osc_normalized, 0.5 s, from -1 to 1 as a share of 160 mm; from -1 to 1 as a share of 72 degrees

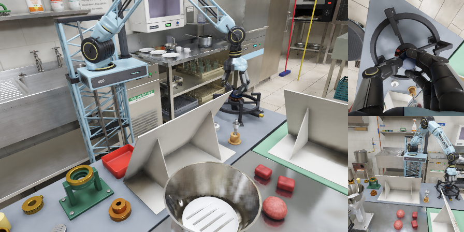R 626 485 127, 8 4 -100, 88 47 9, 30, tips 0 -20 174, 30 9 173, 0 34 179, -30 8 172. Camera 1333 -410 587, -72 50 -48, 59 80 -5

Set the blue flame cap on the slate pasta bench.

[0.036, -0.027, -0.003, -0.004, -0.003, 0.676, 0.79, 0.000, 0.000, 0.000, 0.000, 0.000, 0.000, 0.000, 0.000, 0.000, 0.000, 0.000, 0.000]
